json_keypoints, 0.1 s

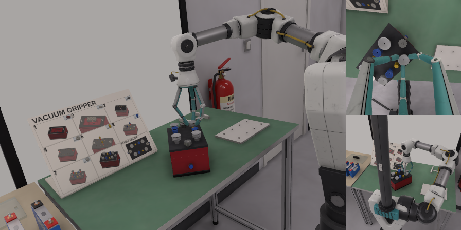R 527 50 143, 0 0 -100, -43 -90 0, 31, tips 0 -21 199, 21 11 199, -18 10 200. Base. Camera -188 721 517, 74 -59 -33, -66 -74 -13
{"arm": {"points": [527.1, 50.3, 263.4, 538.2, 73.4, 143.5, 516.6, 27.4, 143.4], "thumb": [0.0, -21.1, 199.3], "index": [20.7, 11.1, 199.4], "middle": [-18.4, 9.7, 199.7]}, "base": [0.0, 0.0, 0.000]}

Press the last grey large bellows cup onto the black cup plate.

{"arm": {"points": [527.1, 49.4, 290.5, 538.6, 73.1, 170.5, 516.3, 25.6, 170.4], "thumb": [0.0, -22.1, 198.3], "index": [21.7, 12.1, 198.3], "middle": [-18.7, 10.4, 198.9]}, "base": [-0.1, 0.2, 0.000]}
